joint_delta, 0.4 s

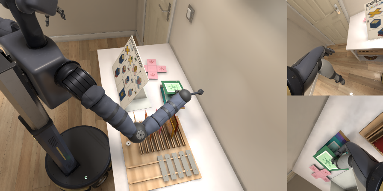R joints 17 47 -1 81 72 -76 116, 582 -412 95, 60 74 -31, -6 -34 -94, 0, tips 16 43 123, 18 58 127, 4 55 126, -10 40 62, -21 39 56. L joints 61 124 -41 142 101 -59 30, 317 374 342, 0 0 -100, -100 0 0, 96, tips 15 12 123, 21 -106 124, 4 -106 125, -13 -107 122, -28 -104 102. Torso joints 720. Base. Camera -168 -729 1002, 50 38 -78, 66 -75 6

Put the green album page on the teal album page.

R484502499515479529475500t499510496i500494498m500494497r500500500l500500500 B500500500
